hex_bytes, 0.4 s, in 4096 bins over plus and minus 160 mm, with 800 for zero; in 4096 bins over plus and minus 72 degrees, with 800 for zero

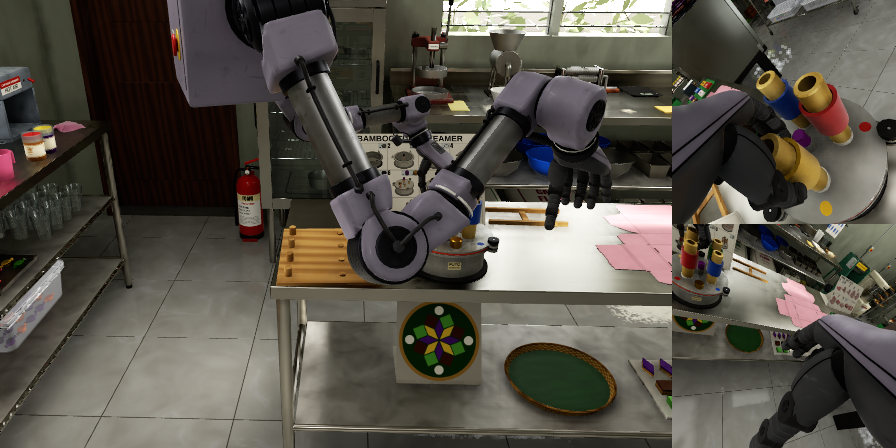R 375 392 888, 0 100 0, 60 0 80, 96, tips 15 -12 123, 26 105 124, 5 106 125, -16 106 122, -40 102 103. L 274 602 1486, 0 100 0, -85 0 52, 52, tips 15 -13 124, 23 -80 125, 5 -81 125, -12 -43 56, -28 -40 51. Base. Camera 806, 0 43 90, 100 0 0

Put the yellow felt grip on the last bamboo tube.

8008008008008008000008008008008008008008008008008008008008008008007FF7FD7FC8008008005A88008108008077EA8008007EE800802814852803813841800800800
